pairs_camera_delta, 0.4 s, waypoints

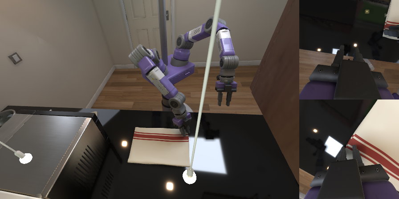R 209 193 839, 30 84 45, -80 48 -35, 23. L 415 22 807, 5 95 32, -98 -2 21, 32. Camera 754, -13 -72 -68

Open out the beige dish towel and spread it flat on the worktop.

R: position x=-1 y=+1 z=+0 rotation rx=+0.0 ry=+0.0 rz=+0.1 grip=-4
